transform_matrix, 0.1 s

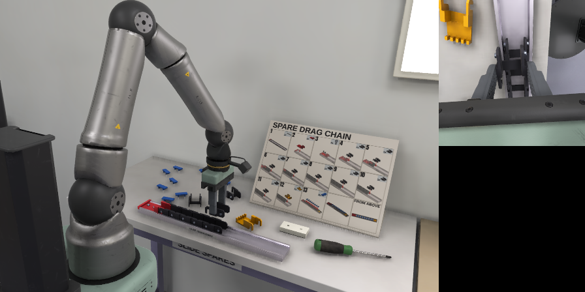R 382 -110 85, 0 0 -100, -100 1 0, 42. Base. Camera -469 -567 603, 83 45 -32, 48 -88 2
matrix: -0.009 -1.000 -0.001 0.382 -1.000 0.009 0.003 -0.110 -0.003 0.001 -1.000 0.085; gripper: 0.042
base: 0.000 0.000 0.000

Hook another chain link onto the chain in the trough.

matrix: -0.028 -1.000 -0.001 0.375 -1.000 0.028 0.000 -0.144 0.000 0.001 -1.000 0.074; gripper: 0.032
